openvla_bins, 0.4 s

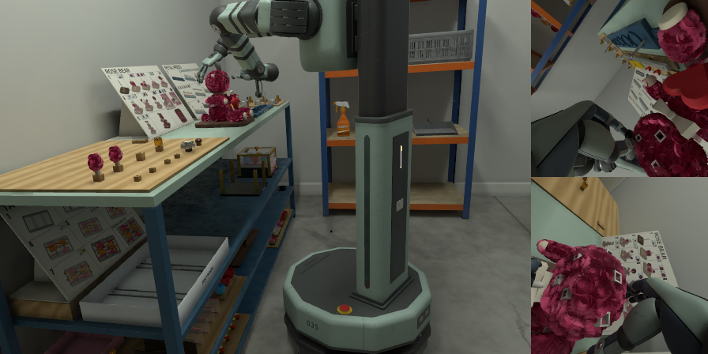R -234 -418 1685, -5 90 44, -83 21 -52, 81, tips 12 -10 103, 18 89 104, 4 89 105, -11 90 102. L -126 -423 1637, -96 -2 27, -26 32 -91, 3, tips 13 -28 104, 13 -48 106, 6 -38 54, -8 -36 48. Base. Camera 1026, -7 -96 -28

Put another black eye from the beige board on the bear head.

128 128 128 128 128 128 255 128 128 128 128 128 128 128 128 128 128 128 128 124 127 131 128 128 128 0 127 131 129 127 125 129 127 128 129 128 128 129 128 128 128
